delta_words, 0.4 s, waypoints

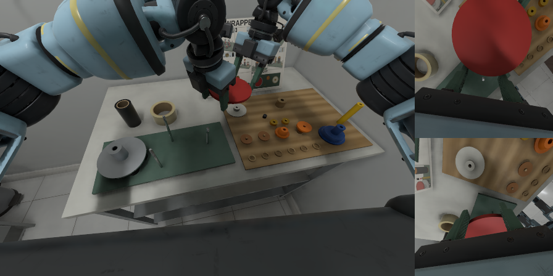R 113 259 410, -20 97 -17, 71 3 -70, 61. L 20 254 314, 17 96 20, 71 2 -70, 61. Base. Head -5 54. Camera 441, 0 81 58, 100 0 0

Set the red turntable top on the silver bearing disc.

R left 5 up 1 near 4 tipleft 1 close 1 L right 2 up 1 away 2 tipaway 1 close 1 B497508500
